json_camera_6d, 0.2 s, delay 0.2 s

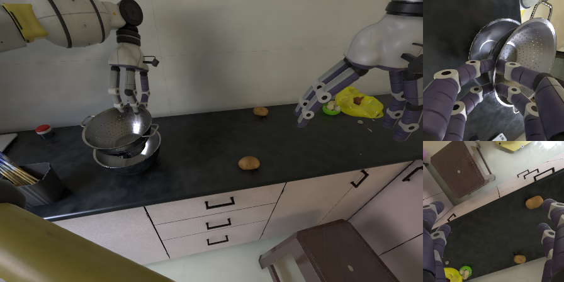R 370 -56 478, 0 75 66, -97 -16 19, 202, tips 29 -117 235, 29 116 235, -29 116 235, -29 -116 235. L -327 -135 722, -6 97 25, -12 24 -96, 0, tips 29 14 234, 29 -10 233, -29 -8 234, -29 16 234. Camera 1452, 0 -75 -66
{"right": {"position": [0.370, -0.056, 0.478], "rotation": [-0.247, 0.637, -0.731, -0.969, -0.162, 0.186], "gripper": 0.202, "thumb": [0.029, -0.117, 0.235], "index": [0.029, 0.116, 0.235], "middle": [-0.029, 0.116, 0.235], "ring": [-0.029, -0.116, 0.235]}, "left": {"position": [-0.327, -0.135, 0.722], "rotation": [0.991, 0.088, -0.101, -0.120, 0.241, -0.963], "gripper": 0.000, "thumb": [0.029, 0.014, 0.234], "index": [0.029, -0.010, 0.233], "middle": [-0.029, -0.008, 0.234], "ring": [-0.029, 0.016, 0.234]}}

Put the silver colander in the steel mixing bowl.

{"right": {"position": [0.370, -0.056, 0.478], "rotation": [-0.246, 0.636, -0.731, -0.969, -0.162, 0.186], "gripper": 0.202, "thumb": [0.029, -0.117, 0.235], "index": [0.029, 0.116, 0.235], "middle": [-0.029, 0.116, 0.235], "ring": [-0.029, -0.116, 0.235]}, "left": {"position": [-0.327, -0.091, 0.759], "rotation": [0.991, 0.085, -0.103, -0.120, 0.230, -0.966], "gripper": 0.000, "thumb": [0.030, -0.004, 0.225], "index": [0.029, 0.014, 0.221], "middle": [-0.029, 0.019, 0.220], "ring": [-0.029, -0.014, 0.219]}}
